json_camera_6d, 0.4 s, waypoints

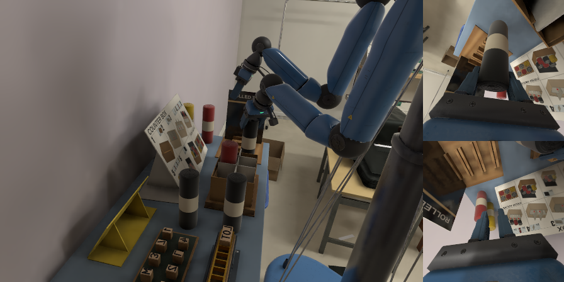R 99 -196 1203, -42 75 50, -32 40 -86, 22. L 155 -67 1122, -20 54 82, -96 8 -28, 58. Camera 626, 6 -90 -44
{"right": {"position": [0.099, -0.196, 1.203], "rotation": [0.848, 0.525, -0.072, -0.319, 0.396, -0.861], "gripper": 0.022}, "left": {"position": [0.155, -0.067, 1.122], "rotation": [0.215, 0.841, -0.497, -0.956, 0.076, -0.284], "gripper": 0.058}}

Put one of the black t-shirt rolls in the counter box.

{"right": {"position": [0.099, -0.196, 1.203], "rotation": [0.848, 0.525, -0.072, -0.319, 0.396, -0.861], "gripper": 0.022}, "left": {"position": [0.140, -0.135, 1.062], "rotation": [0.129, 0.846, -0.518, -0.981, 0.031, -0.193], "gripper": 0.046}}
